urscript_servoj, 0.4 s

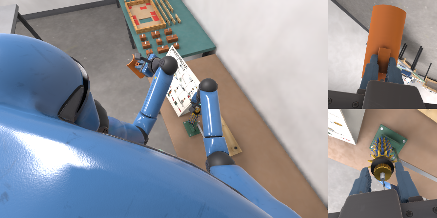R joints -33 25 80 0 -104 34, 500 57 1010, 0 0 -100, -1 -100 0, 44. L joints 2 8 121 -57 -103 -106, 470 408 1200, 14 82 -56, -95 -5 -32, 17. Torso joints 842. Base. Camera 85 33 1747, 39 23 -89, 51 -86 0
servoj([-0.5772, 0.4289, 1.3888, -0.0011, -1.8212, 0.5903]) # right
rq_move(135) # right
servoj([0.0266, 0.1479, 2.1085, -0.9922, -1.8018, -1.8568]) # left
rq_move(208) # left
set_torso([0.842])
set_base([0.000, 0.000, 0.0000])

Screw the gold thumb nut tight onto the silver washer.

servoj([-0.5764, 0.4299, 1.3862, -0.0024, -1.8186, 0.0926]) # right
rq_move(229) # left
